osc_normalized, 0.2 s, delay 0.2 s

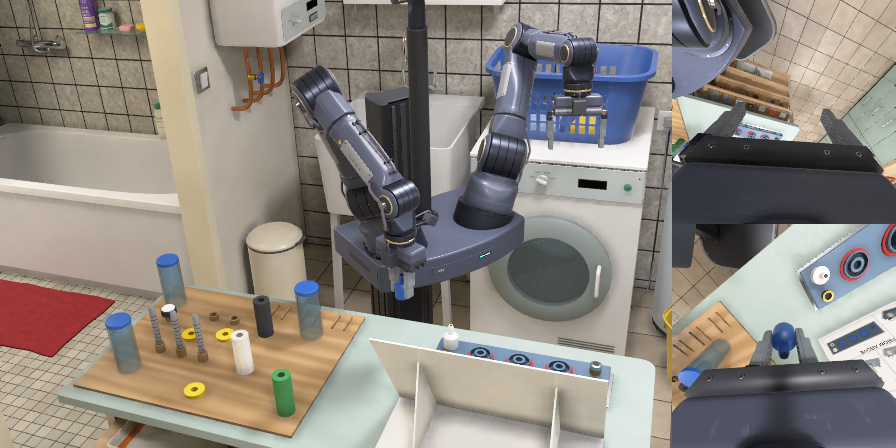R 340 -291 182, 0 0 -100, 97 22 0, 31. L 247 280 353, 17 -11 -98, 56 83 0, 110. Base. Camera 1595 -1024 1125, -80 37 -47, 46 89 -8

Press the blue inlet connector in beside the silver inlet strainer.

[0.224, 0.199, -0.015, -0.001, -0.007, 0.044, 0.59, 0.002, -0.001, 0.000, 0.000, 0.000, 0.000, -1.00, 0.000, 0.000, 0.000]
